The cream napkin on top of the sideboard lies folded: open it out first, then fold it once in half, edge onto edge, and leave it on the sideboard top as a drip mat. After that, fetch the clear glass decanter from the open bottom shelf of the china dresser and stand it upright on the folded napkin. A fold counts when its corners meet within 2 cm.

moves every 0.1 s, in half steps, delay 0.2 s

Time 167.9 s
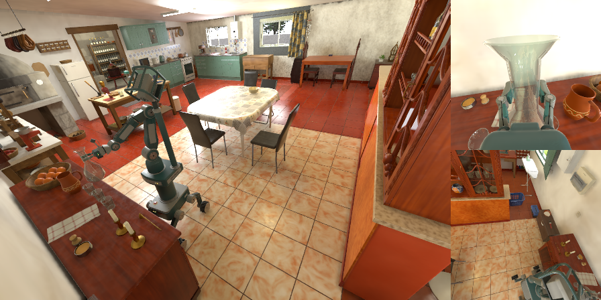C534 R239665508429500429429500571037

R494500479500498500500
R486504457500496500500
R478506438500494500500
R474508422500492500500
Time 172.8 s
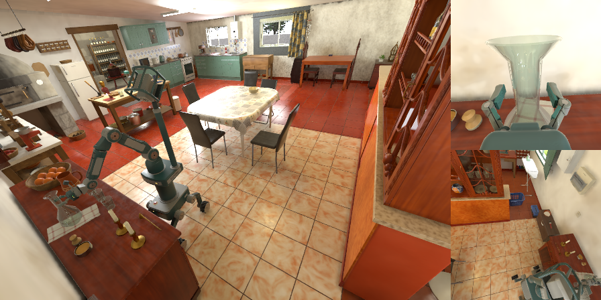C534 R215703446441500419419500559069

R501498506
R505496512
R514492521
R521486532
R529480543
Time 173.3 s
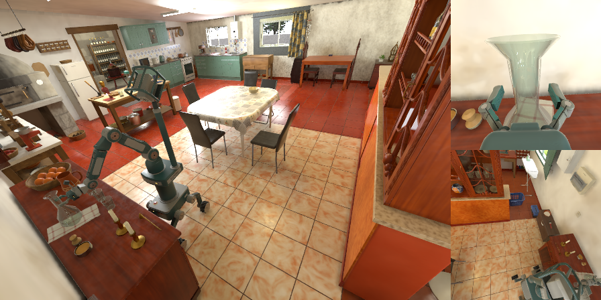C534 R215703448441500419419500559069

R536472553
R538466556506500495500
R540458556513500489500
R533458549519500486500
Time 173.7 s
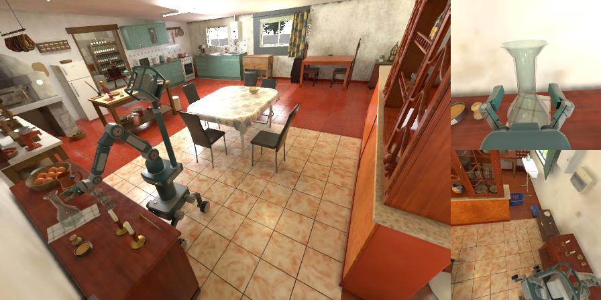C534 R222699457441501419419500559069

R524464538523500486500
R519470528523500486500
R517470526521500486500
R517470526520500484500
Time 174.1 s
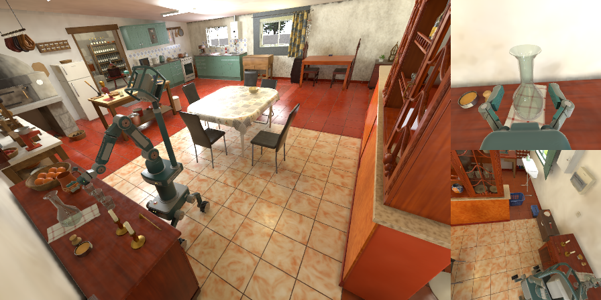C534 R229691466442518421419500559069

R517470526520500484500
R517470526523500486500
R517470526523500486500
R519470526520500484500
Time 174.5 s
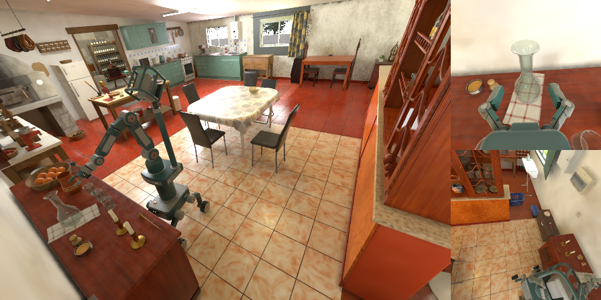C534 R233685471445536425419500559069

R517472524519500486500
R515474525519500486500
R515474525521500486500
R514474523519500486500
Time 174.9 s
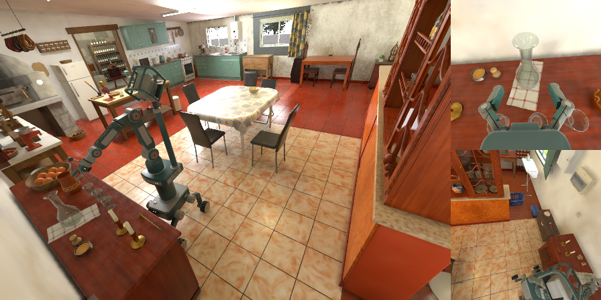C534 R237680476450553431419500559069

R512476519517500488500
R508482515511500493500
hold
hold
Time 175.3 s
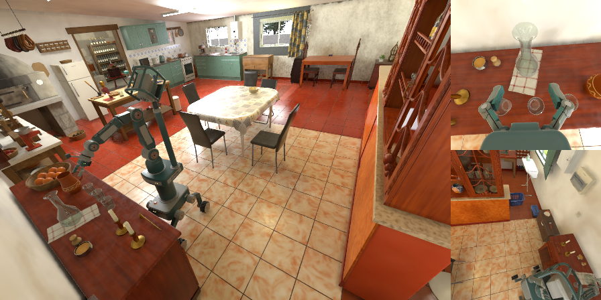C534 R240675481456566439419500559069

hold
R500498502
hold
R500498502
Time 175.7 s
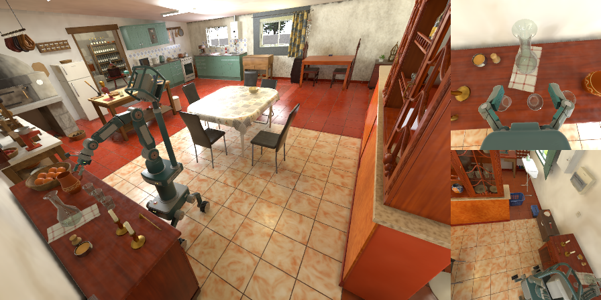C534 R240675481456567440419500559069

hold
hold
hold
hold
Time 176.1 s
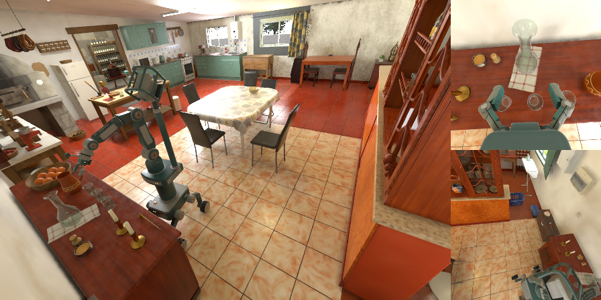C534 R240675481456567440419500559069

hold
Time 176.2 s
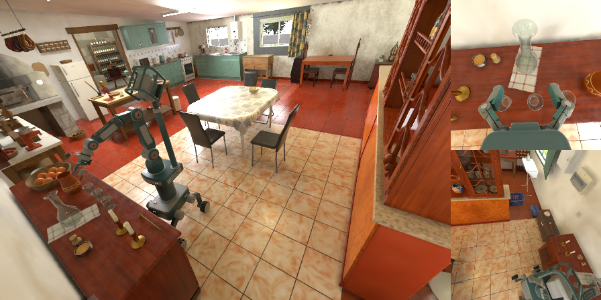C534 R240675481456567440419500559069

hold
hold
hold
hold
R500498502
done
